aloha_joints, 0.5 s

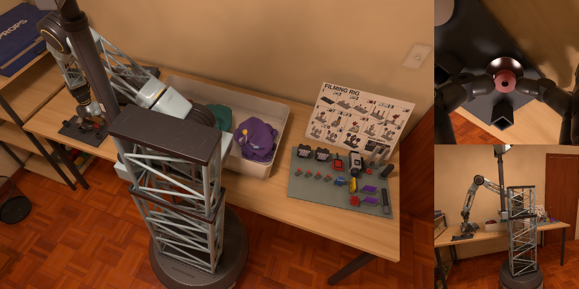R joints -87 54 -13 101 23 28 105, 200 652 34, 0 0 -100, 70 -72 0, 22, tips 0 -26 158, 30 102 174, 0 20 159, -30 95 176. Torso joints 580. Base. Camera -507 -310 1181, 57 22 -79, 36 -93 0
[-1.526, 0.939, -0.223, 1.763, 0.403, 0.482, 1.834, 0.15, 0.000, -0.026, 0.158, 0.030, 0.102, 0.174, 0.000, 0.020, 0.159, -0.030, 0.095, 0.176, 0.580, 0.000, 0.000, 0.000]

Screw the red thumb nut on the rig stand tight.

[-1.527, 0.939, -0.223, 1.763, 0.403, 0.481, 1.834, 0.17, 0.000, -0.028, 0.158, 0.030, 0.101, 0.176, 0.000, 0.022, 0.159, -0.030, 0.094, 0.176, 0.580, 0.000, 0.000, 0.000]
